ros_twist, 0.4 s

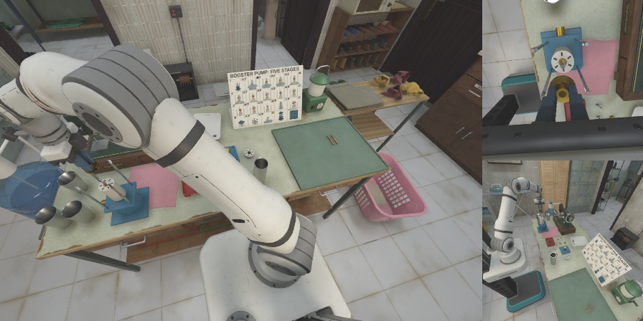R 449 480 324, 0 0 -100, 100 -6 0, 16. Base. Camera -6 129 801, 56 -17 -81, -30 -96 0

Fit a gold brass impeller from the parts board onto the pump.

twist: {linear: {x: 0.004, y: 0.029, z: -0.072}, angular: {x: -0.02, y: 0.00, z: 0.04}}
gripper: {position: 0.000}
cmd_vel: {linear: {x: 0.000, y: 0.000}, angular: {z: 0.000}}
